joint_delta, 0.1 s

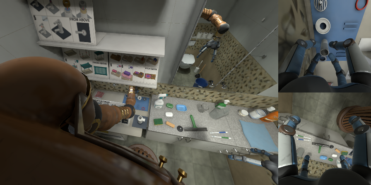R joints 105 76 -99 134 74 -93 -61, 389 -506 478, 0 0 -100, 0 100 0, 195, tips 0 -110 179, 109 0 179, 0 109 179, -109 0 179. L joints 1 24 35 63 -14 -84 35, 644 477 100, 0 -1 -100, -38 -92 1, 47, tips 0 34 178, 33 0 178, 0 -32 178, -33 0 178. Torso joints 688. Base. Head 33 54. Camera 97 37 1122, 49 32 -81, 54 -84 0

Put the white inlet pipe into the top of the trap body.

R501500500500500500500500 L503500499485499520501503t500500501i501500501m500498501r498500501 B500500500
